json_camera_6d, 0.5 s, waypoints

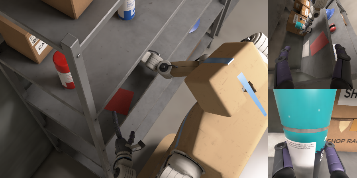R -101 -242 1803, -82 -52 24, 57 -75 33, 17, tips 0 -37 145, 0 -3 140. L -41 143 1564, -3 -72 69, 48 59 64, 126, tips 0 75 146, 0 -74 147. Camera 2578, 0 -40 -91
{"right": {"position": [-0.101, -0.242, 1.803], "rotation": [-0.006, -0.407, -0.913, 0.575, -0.749, 0.330], "gripper": 0.017, "thumb": [0.000, -0.037, 0.145], "index": [0.000, -0.003, 0.140]}, "left": {"position": [-0.041, 0.143, 1.564], "rotation": [0.876, -0.350, -0.332, 0.481, 0.595, 0.644], "gripper": 0.126, "thumb": [0.000, 0.075, 0.146], "index": [0.000, -0.074, 0.147]}}

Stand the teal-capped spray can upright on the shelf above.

{"right": {"position": [-0.099, -0.245, 1.793], "rotation": [-0.001, -0.407, -0.913, 0.575, -0.747, 0.333], "gripper": 0.000, "thumb": [0.000, -0.026, 0.144], "index": [0.000, -0.019, 0.134]}, "left": {"position": [-0.041, 0.143, 1.564], "rotation": [0.877, -0.349, -0.331, 0.480, 0.594, 0.645], "gripper": 0.126, "thumb": [0.000, 0.075, 0.146], "index": [0.000, -0.074, 0.147]}}
